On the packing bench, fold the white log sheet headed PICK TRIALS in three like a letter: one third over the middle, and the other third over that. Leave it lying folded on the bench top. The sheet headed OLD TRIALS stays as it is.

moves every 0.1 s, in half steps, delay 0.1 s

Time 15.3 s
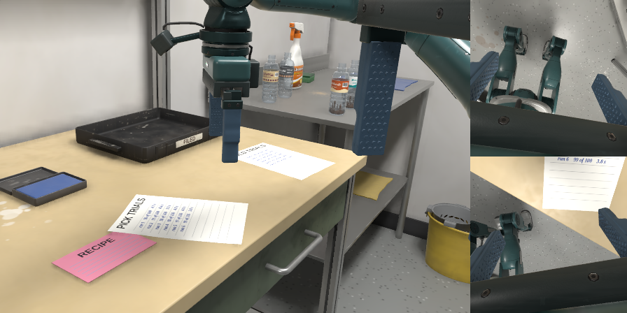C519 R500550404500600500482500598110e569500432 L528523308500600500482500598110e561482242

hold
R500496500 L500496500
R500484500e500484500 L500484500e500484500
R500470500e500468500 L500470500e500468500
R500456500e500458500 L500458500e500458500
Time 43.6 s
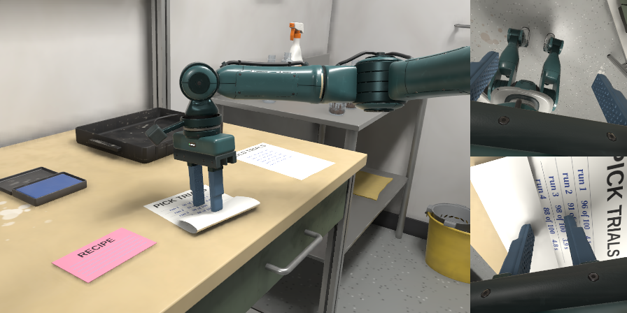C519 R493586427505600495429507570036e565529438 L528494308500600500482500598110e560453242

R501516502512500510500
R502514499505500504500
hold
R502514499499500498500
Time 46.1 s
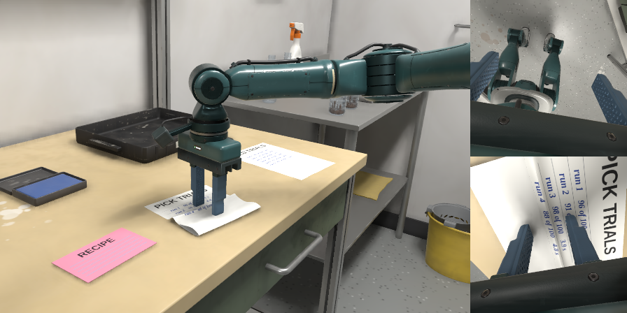C519 R494586427506600493429509570046e564530437 L528494308500600500482500598110e560453242

R509502491476500474513
R509508491488500486500
R509514491502500499508
R510516493511500508500
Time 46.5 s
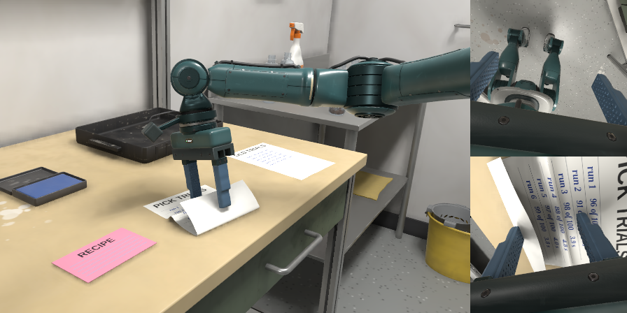C519 R495584426518597482431525568066e561532435 L528494308500600500482500598110e560453242

R508520494514500513500
R506520495516500514500
R506518495516500514500
R505518497514500513500
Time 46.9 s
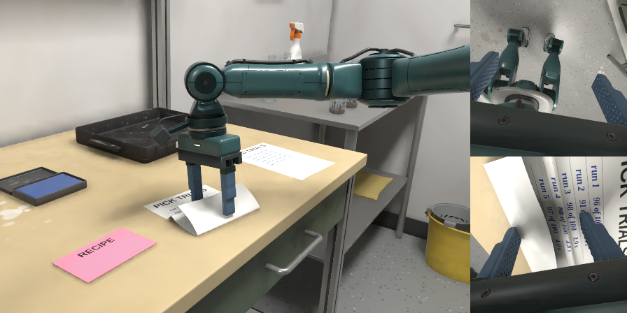C519 R496586425507599493430510570070e566528438 L528494308500600500482500598110e560453242

R504516498510500511500
R504514498505500504500
R504510498500500500503
R502496499
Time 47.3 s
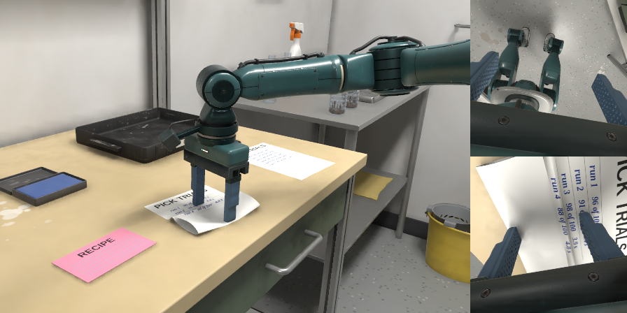C519 R496587425498600501429498571069e570524441 L528494308500600500482500598110e560453242

R503478496499500498528
R504454494499508498500
R508440489500518500500
R513440486500538500500
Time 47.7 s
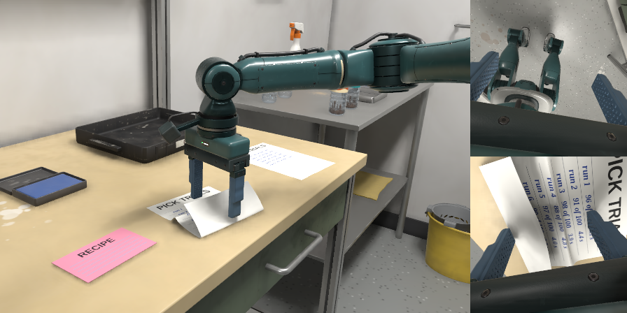C519 R497582424500600500431500572090e570522441 L528494308500600500482500598110e560453242

R515446486500560500500
R513462486500578500500
R512482487500588500500
R510496488500592500500
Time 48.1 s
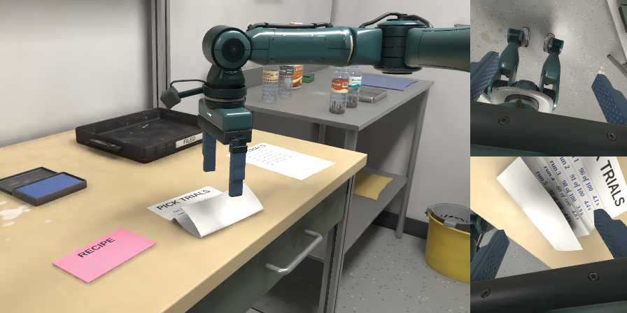C519 R500570421500600500474500597100e572513443 L528494308500600500482500598110e560453242

R509502491500594500500
R510508488498594501500
R512514487500590500500
R511514490500574500500
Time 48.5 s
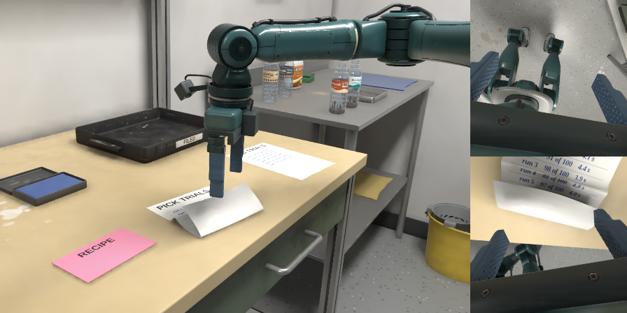C519 R502571419500600500535500593100e573511443 L528494308500600500482500598110e560453242

R507514492500552500500
R504508495500528500500
hold
hold
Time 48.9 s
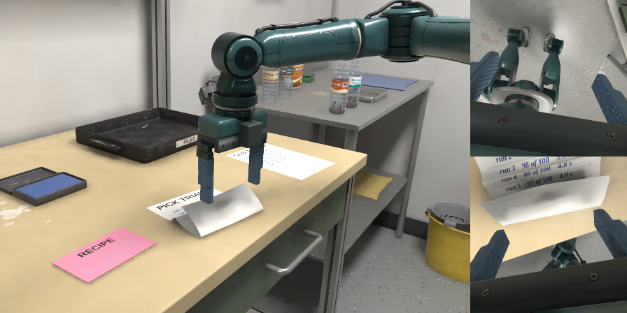C519 R504574417500600500570500571100e574509443 L528494308500600500482500598110e560453242

hold
R504522495
R507544492
R505550493
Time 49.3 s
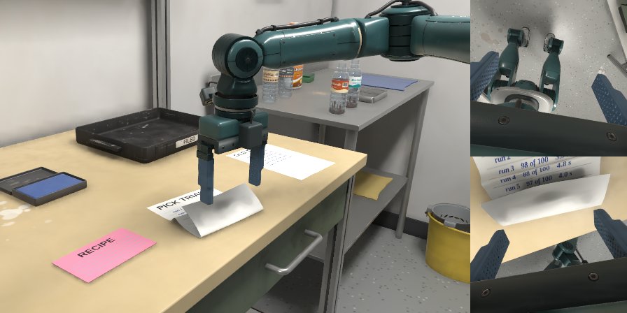C519 R505577416500600500570500571100e574510443 L528494308500600500482500598110e560453242

R501542497500502500500
R500534500
R501526502
R501520502
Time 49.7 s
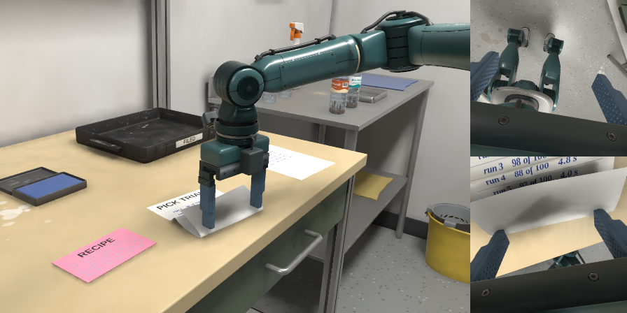C519 R505585415500600500571500571100e573514443 L528494308500600500482500598110e560453242

R500516500
hold
hold
R501488502
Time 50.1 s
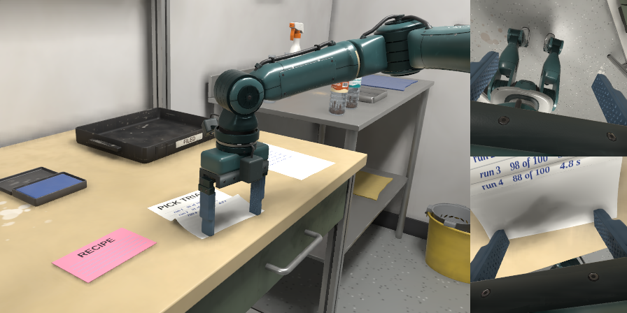C519 R505587415499600500571501571100e573515443 L528494308500600500482500598110e560453242

R496468506
R480456519
R467460532
R458482542
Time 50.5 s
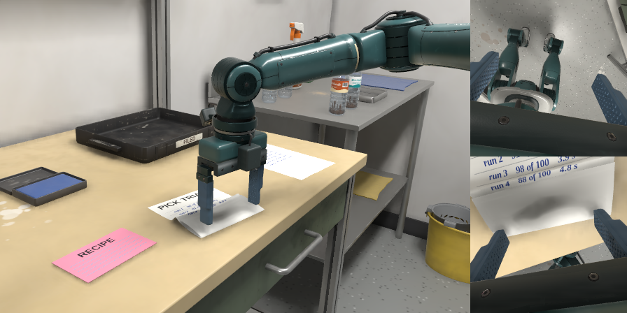C519 R503581418500600500571500571100e573514443 L528494308500600500482500598110e560453242

R459502543
R473520530500500500500
R487530514
R496532505
